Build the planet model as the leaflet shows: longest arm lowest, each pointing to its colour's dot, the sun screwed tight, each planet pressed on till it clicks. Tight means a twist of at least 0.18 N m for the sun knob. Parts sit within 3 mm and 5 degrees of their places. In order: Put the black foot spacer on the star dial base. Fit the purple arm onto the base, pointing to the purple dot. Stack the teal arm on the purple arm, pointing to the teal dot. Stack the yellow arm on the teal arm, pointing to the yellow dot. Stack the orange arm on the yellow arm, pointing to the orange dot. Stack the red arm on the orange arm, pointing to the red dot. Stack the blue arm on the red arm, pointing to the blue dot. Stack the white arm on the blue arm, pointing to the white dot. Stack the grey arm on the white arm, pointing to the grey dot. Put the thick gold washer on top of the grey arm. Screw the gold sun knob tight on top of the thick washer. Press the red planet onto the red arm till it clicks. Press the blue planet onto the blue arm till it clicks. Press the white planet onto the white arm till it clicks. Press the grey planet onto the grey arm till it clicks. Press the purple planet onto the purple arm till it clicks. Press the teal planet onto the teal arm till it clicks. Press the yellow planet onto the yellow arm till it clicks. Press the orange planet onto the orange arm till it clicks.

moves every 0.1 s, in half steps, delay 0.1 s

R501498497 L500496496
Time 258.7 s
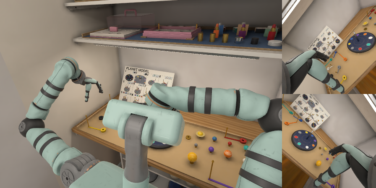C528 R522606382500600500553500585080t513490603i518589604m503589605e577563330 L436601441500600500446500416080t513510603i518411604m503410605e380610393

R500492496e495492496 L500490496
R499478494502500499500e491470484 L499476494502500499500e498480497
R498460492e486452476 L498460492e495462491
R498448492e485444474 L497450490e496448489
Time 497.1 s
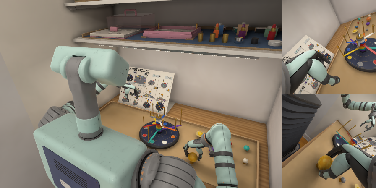C528 R553670402500600500417500556043t513510605i520565605m506566606e561657326 L479634486508599485411500454031t513491605i513431605m505464563e398627452

Rt501521497i499491499m499490498
Rt501519497i499491499m499491498
Rt501520496i499489498m500490497
hold
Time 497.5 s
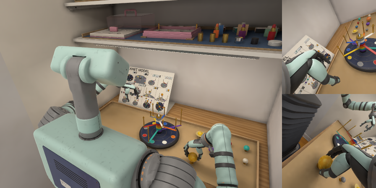C528 R553670401500600500417500556038t513513604i520564605m505564605e561657326 L479634486508599485411500454031t513491605i513431605m505464563e398627452

R499496498
R499494498
R499490498
R499486498
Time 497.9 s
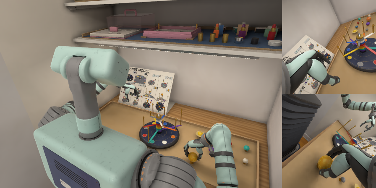C528 R553670401500600500417500556038t512513605i520564605m505564605e562657326 L479634486508599485411500454031t513491605i513431605m505464563e398627452

R497482499
R497480499
R499484498
hold
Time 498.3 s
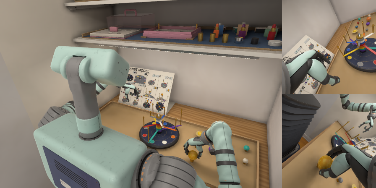C528 R553666402500600500417500556038t512513605i520563605m505564605e564655327 L479634486508599485411500454031t513491605i513431605m505464563e398627452

hold
hold
R499486498
R499472498
R498448501e526474513
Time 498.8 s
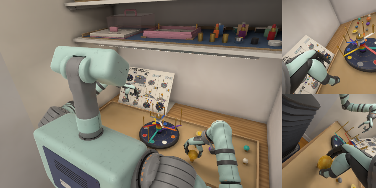C528 R553665401500600500417500556038t512513605i520563605m505564605e565654327 L479634486508599485411500454031t513491605i513431605m505464563e398627452

R497428502e534460520
R492422507501498502500e538452527
R487422514501494502500e536450535
R482426521500494500500e528450546
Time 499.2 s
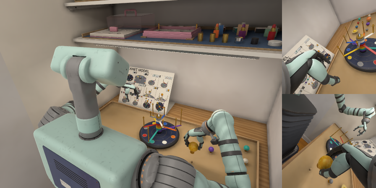C528 R552652403500600500417500556038t512513605i520563605m505564605e572646330 L479634486508599485411500454031t513491605i513431605m505464563e398627452

R477430529500492500500
R470438537501490502500
R467446544501490502500
R461456549500490500500
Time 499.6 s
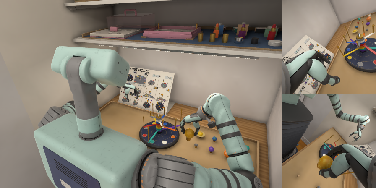C528 R547637409499600500413500550037t512513605i520563605m505564605e577635341 L479634486508599485411500454031t513491605i513431605m505464563e398627452

R458466556500488500500e477476574
R455474559501488502500
R455482562503488501500
R456486561502488499500
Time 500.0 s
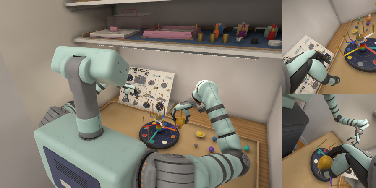C528 R538629422499600499409499542037t512513604i520563605m505564605e573628357 L479634486508599485411500454031t513491605i513431605m505464563e398627452

R456488561502486499500
R456492561501482497500e447480569
R455498562502480495500
R454500565500478491500t503520496m500491498
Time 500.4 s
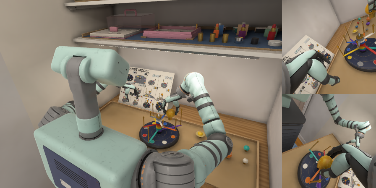C528 R529627436500600498405500531037t512513604i520563605m505564605e564622372 L479634486508599485411500454031t513491605i513431605m505464563e398627452

R456500561498478488500
R460502552499480489500
R469504543502484495500
R480506525503490498500
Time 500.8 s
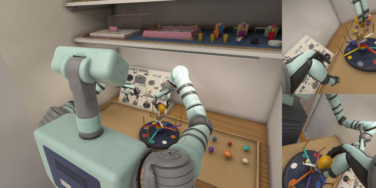C528 R519628450507600496401508515037t513513605i520563605m506563605e550613386 L479634486508599485411500454031t513491605i513431605m505464563e398627452

R491508509e486490508
R498504501e497492502
R502500499502500499500e497496502
hold
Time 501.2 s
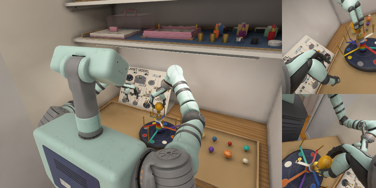C528 R516630455508600497401509511037t514513605i520563605m506563605e546610389 L479634486508599485411500454031t513491605i513431605m505464563e398626452

hold
hold
hold
R502496495t500520496
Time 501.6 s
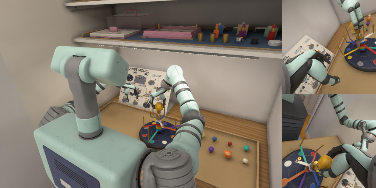C528 R516630455509600498401509510037t514513605i520563605m506563605e545610389 L479634486508599485411500454031t513491605i513431605m505464563e398627452

hold
R502496495
hold
hold
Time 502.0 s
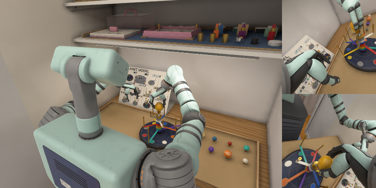C528 R517630455509600498401509511037t512513605i520563605m506564605e546610389 L479634486508599485411500454031t513491605i513431605m505464563e398627452

hold
R499498494
R498500492502500499500
R498502492501500497500
hold
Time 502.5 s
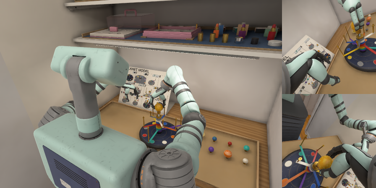C528 R516631454510600498401510511037t512513605i520563605m506564605e546611388 L479634486508599485411500454031t513491605i513431605m505464563e398627452

R500498496
R500498496
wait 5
R503498496
R503502496
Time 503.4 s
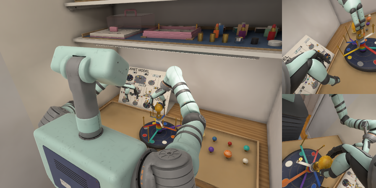C528 R516631454510599498401510511037t512513605i520563605m506564605e546611388 L479634486508599485411500454031t513491605i513431605m505464563e398627452

R500504496
R500502496
R500502496
R501502497t503520496i498490498
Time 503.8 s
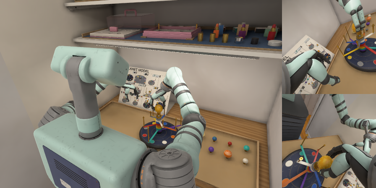C528 R516632454510599498401510511037t512513605i520563605m506564605e546612388 L479634486508599485411500454031t513491605i513431605m505464563e398627452

R501504497
R500502496
R500502496
R500500496
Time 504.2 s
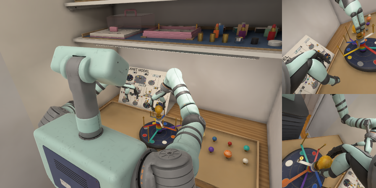C528 R516634454510599498401510511037t514513605i520563605m505563605e546613388 L479634486508599485411500454031t513491605i513431605m505464563e398627452

R500496496
hold
hold
Rt500520496
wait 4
R500498496
R501498497502506499500
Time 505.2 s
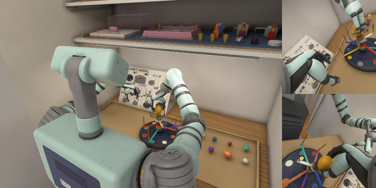C528 R516634454510599498401510511037t513513605i519563605m505563605e546613388 L479634486508599485411500454031t513491605i513431605m505464563e398627452

R501500497502514499500
R501500497500524500500
R501498497498532501500
R502498499500536500500
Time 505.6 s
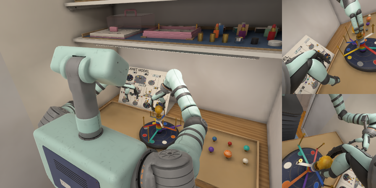C528 R516634454510599497404510524037t512513605i519563605m505563605e548615387 L479634486508599485411500454031t513491605i513431605m505464563e398627452

R502498499500538500500
R501500497501538502500
R502500499501538502500
R502498499500536500500
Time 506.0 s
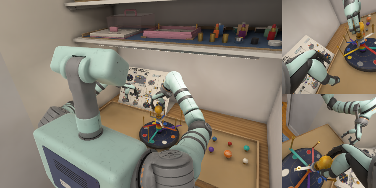C528 R516634454508600494414510551037t512513605i519563605m506563605e551618384 L479634486508599485411500454031t513491605i513431605m505464563e398627452

R502498499500536500500
R502500499500538500500
R503498498500538500500
R503498498501538502500
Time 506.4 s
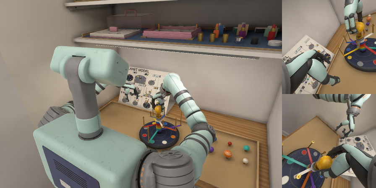C528 R516634454507599492432510573037t512513605i520563605m506563605e554620381 L479634486508599485411500454031t513491605i513431605m505464563e398627452

R503500498500536500500
R503500498500536500500
R503498498500538500500
R503498498500538500500
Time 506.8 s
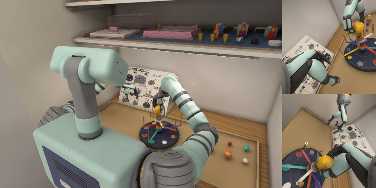C528 R517634454504599490456510589037t512513605i520563605m506563605e556620380 L479634486508599485411500454031t513491605i513431605m505464563e398627452

R503498498500536500500
R503498498500536500500
R503500498500538500500
R503498498503538501500
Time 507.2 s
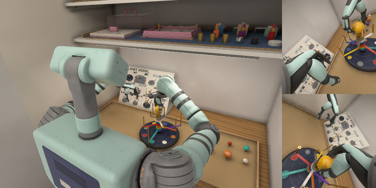C528 R517634454501599489483511598037t513513605i520563605m506563605e557618380 L479634486508599485411500454031t513491605i513431605m505464563e398627452

R503498498502536499500i499491499m500492499
R503498498500536500500
R503498498500538500500
R503500498500538500500
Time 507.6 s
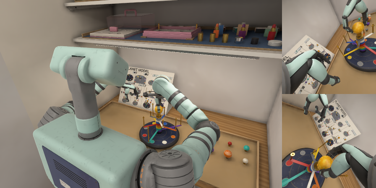C528 R517634455498599490512510599037t513513605i520563605m506563606e558616380 L479634486508599485411500454031t513491605i513431605m505464563e398627452

R503500496500536500500
R503498496500536500500
R503498498500538500500
R503500496500532500500
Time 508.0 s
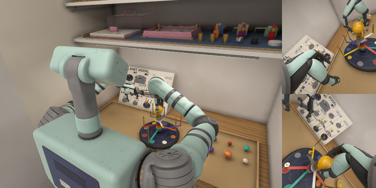C528 R517634454495599491539510591037t512513605i520563605m506563606e557612382 L479634486508599485411500454031t513491605i513431605m505464563e398627452

R503498496500524500500
R503498496500514500500
hold
hold
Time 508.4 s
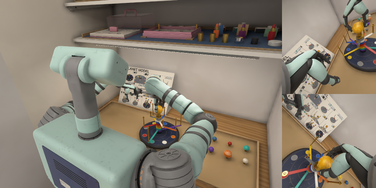C528 R517634454494600492553510584037t512513605i520563605m506563606e555609384 L479634486508599485411500454031t513491605i513431605m505464563e398627452

Rt501520496i499492498m500496499
Rt501515498i499498500m499490496
Rt501500502i497510502m498481485
Rt500487501i494521500m498473470
R503498496t500481499i494524498m500476462
Rm501478466
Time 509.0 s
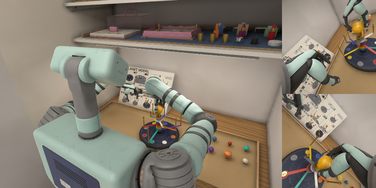C528 R518635455494599492553510584045t514507606i517572607m504558600e555610384 L479635486508599485411500454031t513491605i513431605m505464563e398627452

Rt500490498m501486474
Rt500493498m501497491
Rt500496499m500499494
Rt500507501i500497501m500499497
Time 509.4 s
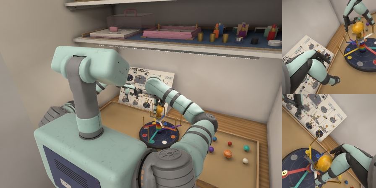C528 R517634454494600493553510584058t513491604i513588604m505537566e555609384 L479634485508599485411500454031t513491605i513431605m505464563e398627452

R504500500502500499500t500514501i500491501
R501496497507500496500t500515501i500489501
R497494495509500492500t499507500i499488500
R496492493509500492500t499504500i499495500
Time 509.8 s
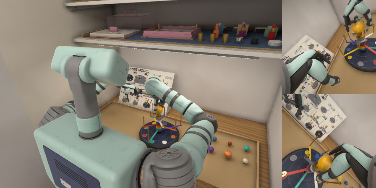C528 R518634455495600495553507584044t513502605i513580606m505536563e556610383 L479635486508599485411500454031t513491605i513431605m505464563e398627452

R496494493508500493500t500502500i500499500
Rt500507500i500496501m500500499
R503498496502500499500t501500500i500499500m500501500
Rt500506500i500493500m500500499
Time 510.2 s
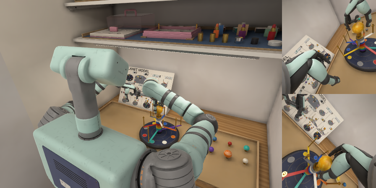C528 R517634454500600500553500585036t513506605i513575606m505536563e556610383 L479634486508599485411500454031t513491605i513431605m505464563e398627452

R501496497t501512499i501486499m500500497
Rt500498500i500501500m500500499
Ri500504500m500500501
Rt500493500i500508500
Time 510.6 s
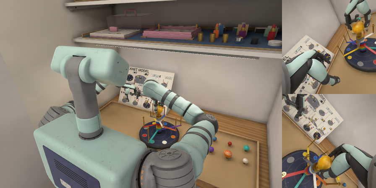C528 R517634454500600500553500585027t513512605i513566606m505536560e556610383 L479634486508599485411500454031t513491605i513431605m505464563e398627452

Rt500496500i500503500
Rt500504500i500496500
Ri500496500
hold
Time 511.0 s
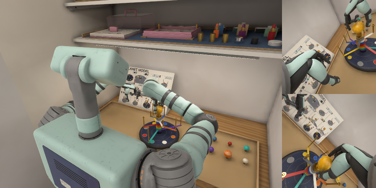C528 R517634454500600500553500585036t513506605i513572606m505536562e556610383 L479634486508599485411500454031t513491605i513431605m505464563e398627452

Rt500504500i500496500
Rt500504500i500496500
Ri500495500
Rt500498500i500495500
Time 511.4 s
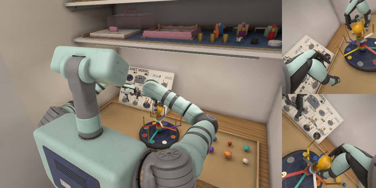C528 R517634454500600500553500585028t513511605i513567606m505536562e556610383 L479634486508599485411500454031t513491605i513431605m505464563e398627452

Rt500501500i500498500
Rt500506499i500495499m500500499
Rt500510499i500493499m500500497
hold
Rt501510499i501491499m500500497
Rm500500497
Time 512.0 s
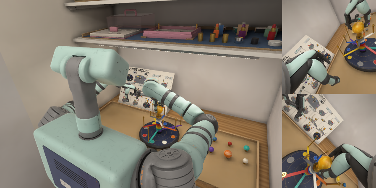C528 R517634454500600500553500585026t513512605i512565605m505537560e556610383 L479634486508599485411500454031t513491605i513431605m505464563e398627452

hold
Rm500500497
hold
hold
Rm500500498
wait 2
Rm500501498
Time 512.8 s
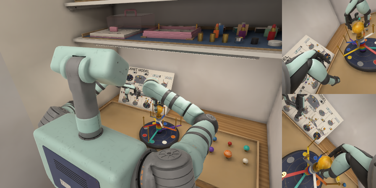C528 R517634454500600500553500585025t513512605i513564605m505537554e556610383 L479634486508599485411500454031t513491605i513431605m505464563e398627452

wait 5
Rt500504500i500496500m500500501
Rt500496500i500504500m500500502
Rt498495500i502505500
Rt492497500i508503500m500500502
Rt486501500i514499500m500500502
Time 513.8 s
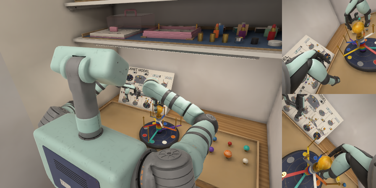C528 R517634454500600500553500585031t512509605i514568606m505538555e556610383 L479634486508599485411500454031t513491605i513431605m505464563e398627452

Rt483506500i517494500m500500502
Rt487508500i512492500
Rt495510500i504491499m500500502
Rt503512501i497489499
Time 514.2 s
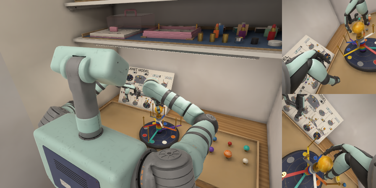C528 R517634454500600500553500585024t495513604i531562606m505538557e556610383 L479634486508599485411500454031t513491605i513431605m505464563e398627452

Rt507512500i494489498
Rt508507501
Rt508506501i494493499
Rt509506500i493494498
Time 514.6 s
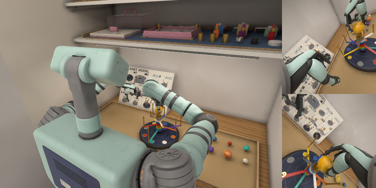C528 R517634454500600500553500585017t496518605i529558605m505537558e556610383 L479634486508599485411500454031t513491605i513431605m505464563e398627452

Rt511506499i492494498
Rt513506499i491494498
Rt513507499i490494499
Rt513508499i491493499m500500501
